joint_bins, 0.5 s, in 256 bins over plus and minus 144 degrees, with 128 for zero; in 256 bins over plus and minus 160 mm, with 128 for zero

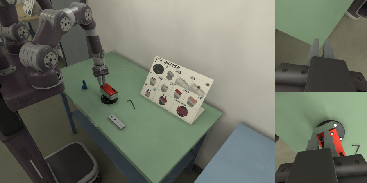R joints -26 51 27 87 -1 16 -49, 413 -20 906, 0 -1 -100, 97 -25 0, 18. L joints 32 1 43 109 1 27 -101, 310 341 1079, 0 -1 -100, -93 -36 1, 13. Torso joints 858. Base. Camera -69 -892 1602, 54 57 -62, 74 -67 3

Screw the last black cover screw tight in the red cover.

128 127 129 130 128 126 71 34 128 128 128 128 128 128 128 37 128 128 128 128
